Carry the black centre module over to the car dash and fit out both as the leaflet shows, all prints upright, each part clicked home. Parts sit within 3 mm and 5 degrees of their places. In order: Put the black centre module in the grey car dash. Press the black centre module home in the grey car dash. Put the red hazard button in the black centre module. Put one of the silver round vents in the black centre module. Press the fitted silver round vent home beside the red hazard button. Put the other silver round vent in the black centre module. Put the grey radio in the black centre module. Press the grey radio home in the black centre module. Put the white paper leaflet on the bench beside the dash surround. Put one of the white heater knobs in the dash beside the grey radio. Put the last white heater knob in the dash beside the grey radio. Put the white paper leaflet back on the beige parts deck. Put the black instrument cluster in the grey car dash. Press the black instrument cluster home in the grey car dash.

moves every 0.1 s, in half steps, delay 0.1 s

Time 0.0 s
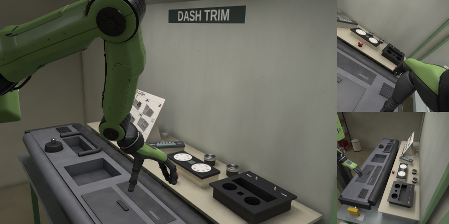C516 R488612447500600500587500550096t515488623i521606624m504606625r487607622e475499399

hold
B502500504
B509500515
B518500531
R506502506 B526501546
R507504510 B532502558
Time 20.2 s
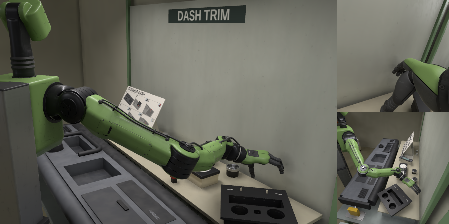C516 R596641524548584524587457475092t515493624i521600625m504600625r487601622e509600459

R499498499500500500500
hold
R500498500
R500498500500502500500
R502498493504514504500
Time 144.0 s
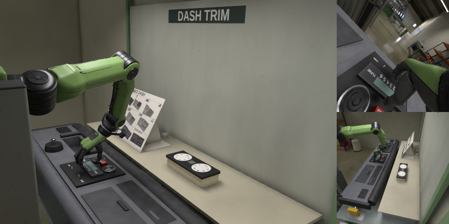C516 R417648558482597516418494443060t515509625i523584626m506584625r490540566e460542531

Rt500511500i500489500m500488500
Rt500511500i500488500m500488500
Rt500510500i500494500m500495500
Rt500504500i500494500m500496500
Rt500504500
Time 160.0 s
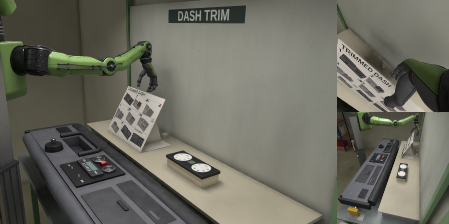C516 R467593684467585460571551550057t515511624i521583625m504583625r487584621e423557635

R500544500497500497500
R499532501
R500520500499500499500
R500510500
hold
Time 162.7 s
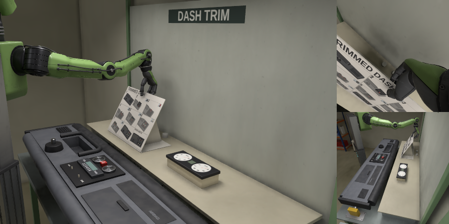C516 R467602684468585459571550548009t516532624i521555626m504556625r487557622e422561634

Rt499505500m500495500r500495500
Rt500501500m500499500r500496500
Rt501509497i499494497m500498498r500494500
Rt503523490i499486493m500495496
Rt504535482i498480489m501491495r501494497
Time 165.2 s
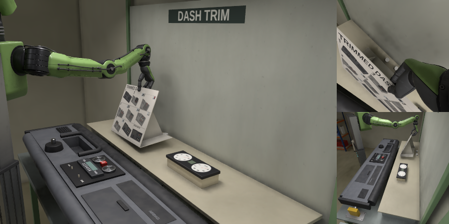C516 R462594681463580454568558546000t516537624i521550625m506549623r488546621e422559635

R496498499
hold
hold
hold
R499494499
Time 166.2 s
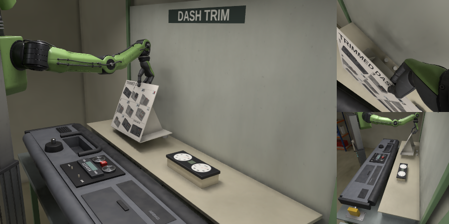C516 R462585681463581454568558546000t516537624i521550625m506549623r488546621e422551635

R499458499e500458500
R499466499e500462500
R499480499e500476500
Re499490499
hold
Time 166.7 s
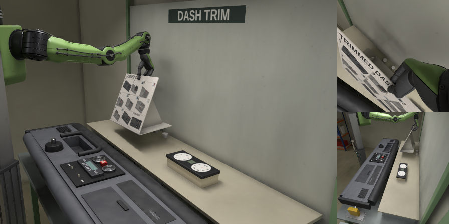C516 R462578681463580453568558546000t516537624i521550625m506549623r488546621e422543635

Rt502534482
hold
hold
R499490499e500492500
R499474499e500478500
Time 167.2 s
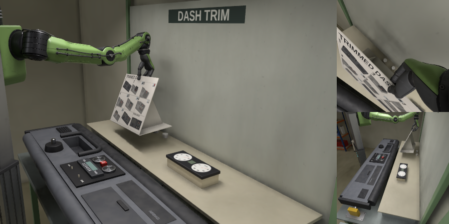C516 R462578681463580453568558546000t516537624i521550625m506549623r488546621e422543635

R499458499e500464500
R496452499e500458500
R496454499e500458500
R499464499e500462500
R499482499e500476500
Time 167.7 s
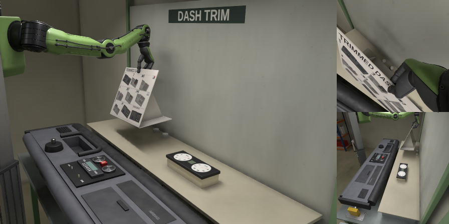C516 R462567681463580454568558546000t516537624i521550625m506549623r488546621e422534635

R499494499
hold
hold
hold
hold
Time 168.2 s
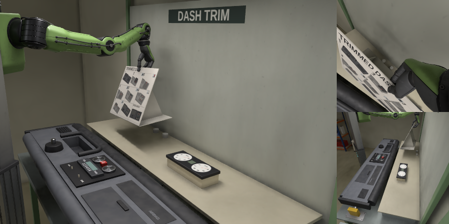C516 R462566681463580453568558546000t516537624i521550625m506549623r488546621e422531635

B500500497
R499498499 B500500491
B500500483
B499500474
R500498494 B499500466
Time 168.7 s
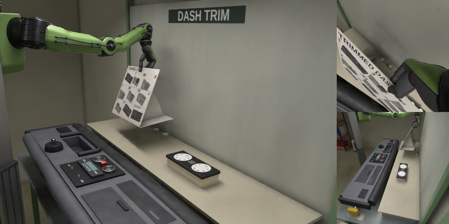C516 R467566675461580455570558543000t516537624i521550625m506549623r488546621e425531630

B500500458
R500498494 B500500452
R500498497499502501500 B499500447
B499500440
B500500434
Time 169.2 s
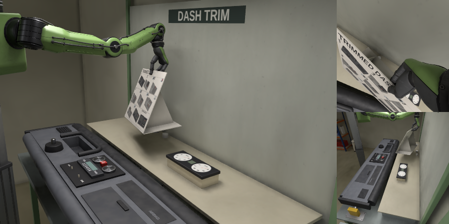C516 R485566645452580463576558528000t516537624i521550625m506549623r488546621e435531610

R499498496 B500500430
B499500426
R499498499 B499500422
B499500419
B499500417
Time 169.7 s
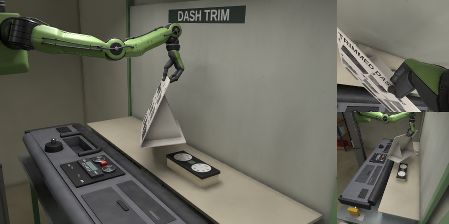C516 R500566596444580478581558506000t516537624i521550625m506549623r488546621e443531576

B498500416
R496498499 B499499415
B499499415
Rt501534482 B499499417
B498499419
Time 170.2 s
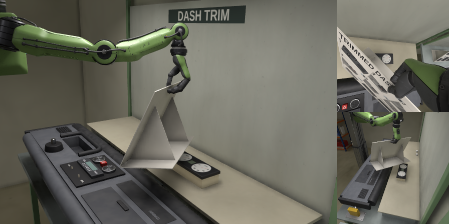C516 R500566539440580497579558481000t516537624i521550625m506549623r488546621e440531538

B499499421
B499499425
B499499429
B499499434
B499499439
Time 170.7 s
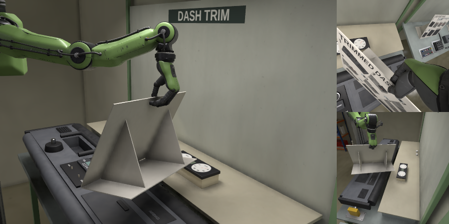C516 R486566491441580513571558460000t516537624i521550625m506549623r488546621e427531506

B499499445
R499498504 B499499451
B499499458
B499499466
R499498504 B499499474
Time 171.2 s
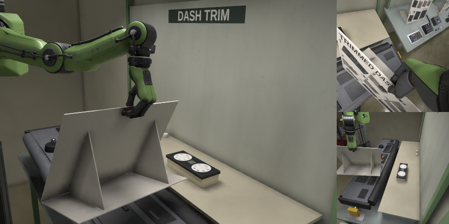C516 R470566464445580523563558448000t516537624i521550625m506549623r488546621e415531489

B499499481
B500499489
R500498506499498501500
hold
R500498503
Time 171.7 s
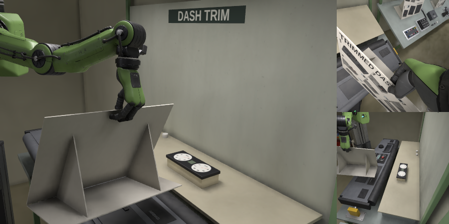C516 R466566458446580524561558446000t516537624i521550625m506549623r488546621e412531485

hold
hold
hold
hold
hold
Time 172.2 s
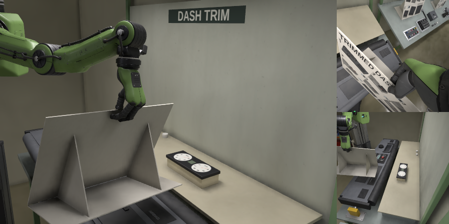C516 R466566459445580524561558446000t516537624i521550625m506549623r488546621e412531486

R500500508503492503500 B500500500
R501502516504484504500
R502502523506476506500
R501504527507470507500
R504506530508466509500
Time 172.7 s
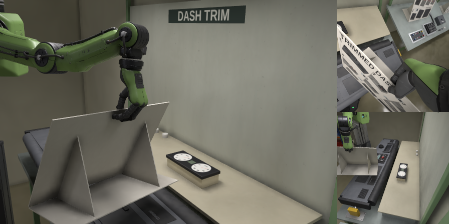C516 R466567462439577518567562459000t516537624i521550625m506549623r488546621e413530488

R505508531508464509500
R507506533508462506500
R507506533507462504500
R508508531506462503500
R509508530504464501500
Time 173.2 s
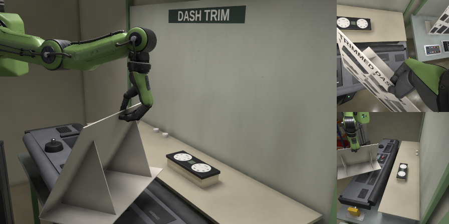C516 R468569469433574502573567486000t516537624i521550625m506549623r488546621e415528492

R511508528504464501500
R511508528504462501500
R512510530503462500500
R512510530503462500500
R514510528501462499500
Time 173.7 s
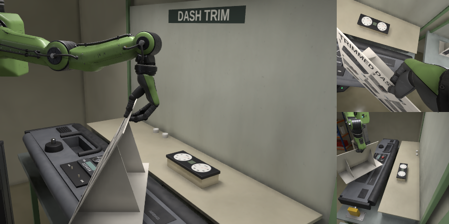C516 R472573476436574479572567517000t516537624i521550625m506549623r488545621e418530499

R515508527501462499500
R517510529500462497500
R518508527500462497500
R519510526499464496500
R519506523499468493500
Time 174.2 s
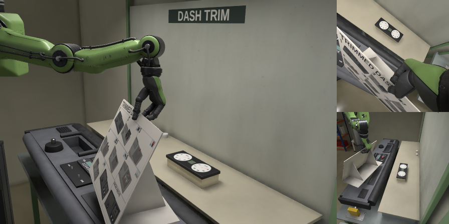C516 R478575483450577459565564542000t516537624i521550625m506549623r488545621e419532504

R515506519499474496500
R508504514499480499500
R504502507499490499500
hold
R497498500
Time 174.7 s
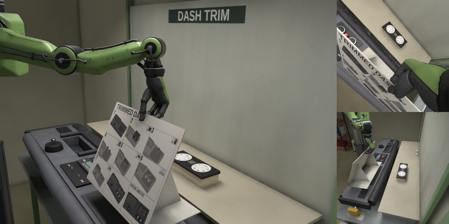C516 R482577485459578452560562551000t516537624i521550625m506549623r488545621e419534507

hold
hold
R496508501e497518500
R496526501e497536500
R497542500e497548500
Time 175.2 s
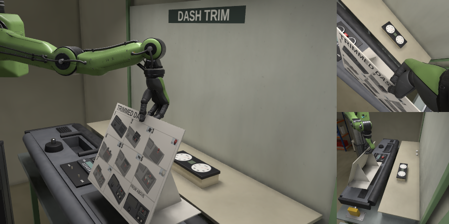C516 R481580486459578452560562550000t516537624i521550625m506549623r488545621e419537507

R499546499e499552499
R497546500e499552499
R497538500e499550499
R496522501e497534500
hold
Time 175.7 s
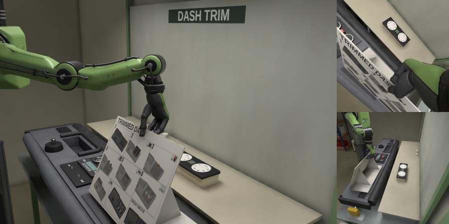C516 R481591485459578452560562550000t516537624i521550625m506549623r488545621e419548507

hold
hold
Rt500534483i497477488
hold
R497500500
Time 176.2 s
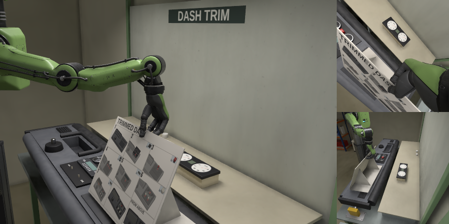C516 R481590486459578452560562550000t516537624i521550625m506549623r488546621e419548507

R497500500i497479489m499493497
R497502500
R496504499
R496506499t501534482m500496498e499518499
R497506500
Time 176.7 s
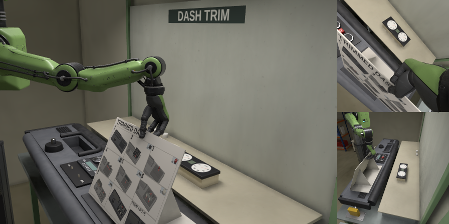C516 R481592485459578452560562550000t515537624i521550625m504548624r488546621e419548507

R497506500
R497506500e497514500
R496508501
R496508501
R497508500e497516500
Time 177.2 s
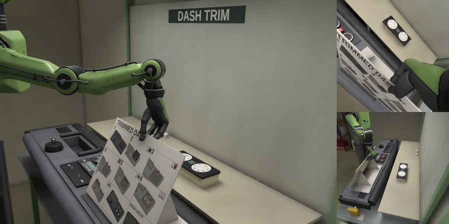C516 R481593485459578452560562550000t515537624i521550625m504549624r488546621e419550507

R497510500
R500498500e500494500
Re500492500
hold
hold
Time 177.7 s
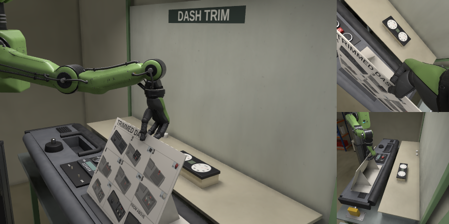C516 R482593485459578452560562551000t515537624i521550625m504549624r488546621e419549507

hold
R497500500500500500500t500522491i498487494m500498499r501497499
Rt500504499i500498499m500499500r500499500
Rt500499500i501501500m500501500r500501500
Rt501498500i503502500m500502500r500503500
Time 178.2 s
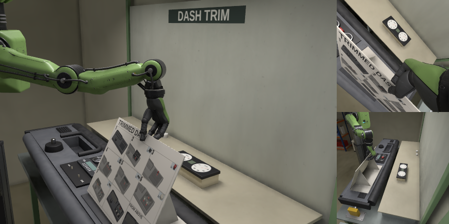C516 R482593485459578452560562550000t515536624i519551625m504549624r488546621e419549507

Rt500497500i501503500m500504500r500504500
Rt500495500i500509500m500509500r500508500
Rt500487500i500518500m500517501r500519500
Rt500481500i500521500m500521501r500528501
R500500500t500478500i500524500m500521501r500528500
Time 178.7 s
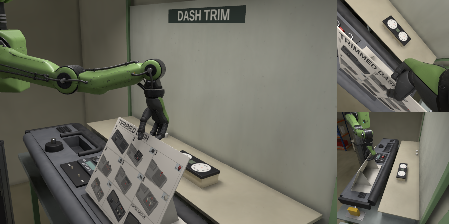C516 R481593485459578452560562550023t515526624i521565625m504563625r488561621e419550507

Rt500487500m500517500
Rm500511500
hold
Rr500501500
hold
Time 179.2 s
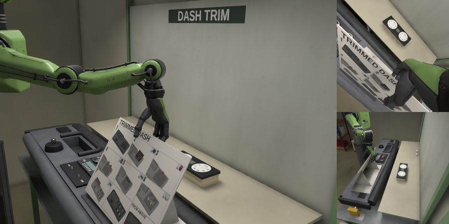C516 R481593485459578452560562550060t515509624i521584625m504584625r488585621e419550507

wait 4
R501500499
hold
hold
hold
R507482510500500497500
R514462520501500496500
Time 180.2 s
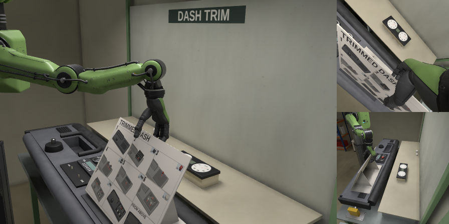C516 R482593485459578452560562550060t515509624i521584625m504584625r488585621e419549506

R519442531503498494500
R522432540504498493500
R526428553504498490500
R529434561503498489500
R533458574503494486500
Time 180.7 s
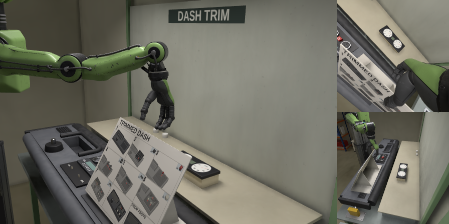C516 R487579494465582454563557553060t515509624i521584625m504584625r488585621e422539511

R538480583502492484500
R538490585503490483500
R534488581502492484500
R526490567502494487500
R518490547502496490500
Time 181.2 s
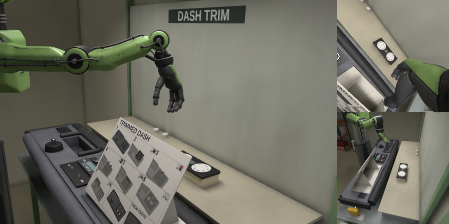C516 R498572517481587454566546559060t515509624i521584625m504584625r488585621e423534523

R508494526
hold
hold
hold
Rt500499500i500501500m500499500
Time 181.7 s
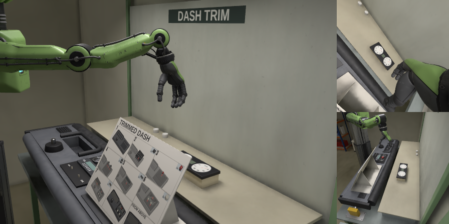C516 R499571521484588455567543560060t515509624i521584625m504584625r488585621e423534525

Rt500495501i498507501m500490498r500494499
Rt500487500i496514500m501468479r500474489
Rt500482499i495517499m502462460r502457465
Rt500484498i496514498m501474456r502465451
Rr502484459
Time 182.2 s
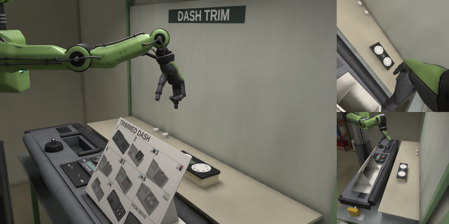C516 R499571521484588455567543560068t515491624i516603625m506545587r489542587e423534525

R500500500
Rm500499496r500500493
Rr500500498
hold
B500500504
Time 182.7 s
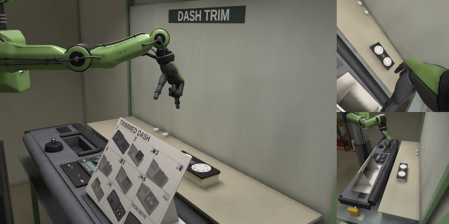C516 R499571521484588455567543560072t515488623i515606623m506543575r490540566e423534525

B500500512
B501500522
R501500504 B501500532
R503500506500498500500 B501500541
B502500549
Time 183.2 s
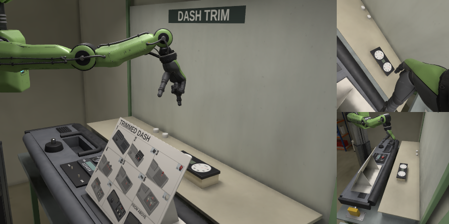C516 R503571538488588453561543566072t515488623i515606623m506543575r490540566e427533535

B502500556
R499500501 B502500563
R500500503 B502500568
B503500573
B503500577
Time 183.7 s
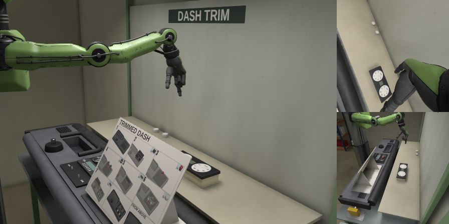C516 R506571577499588452546543578072t515488623i515606623m506543575r490540566e432533555

B503500580
R499500501 B503500582
B503500583
B503500583
B503500581
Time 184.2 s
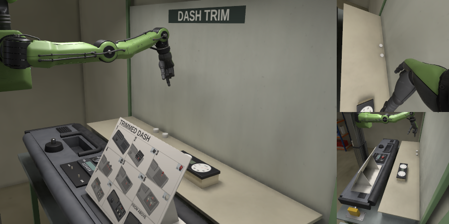C516 R496571633513588454521543588072t515488623i515606623m506543575r490540566e432533589

B503500578
B502500574
B502500569
B502500563
R500498497 B502500556
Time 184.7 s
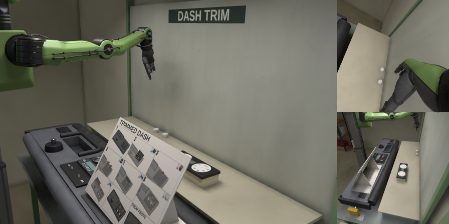C516 R470571682526588460494543590072t515488623i515606623m506543575r490540566e420533624

B502500548
R501500499 B502500540
B501500532
R501500499 B501500522
B501500513
